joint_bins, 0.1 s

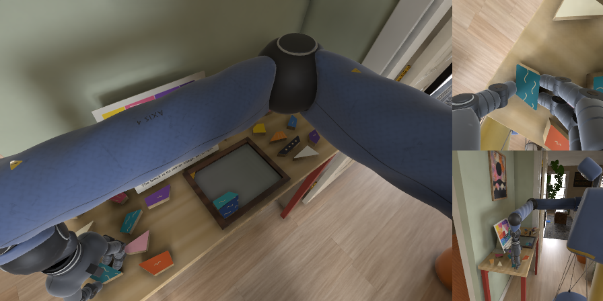R joints 89 -24 -97 88 -84 -2 -124, 452 433 24, 0 1 -100, 82 -57 0, 31, tips 0 -28 176, 15 26 178, -15 26 178. Torso joints 681. Base. Camera 308 216 629, 57 -21 -80, -26 -96 7

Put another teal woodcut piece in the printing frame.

130 128 130 129 127 129 128 27 128 128 128 128 128 128 128 128 128 128 128 128 128
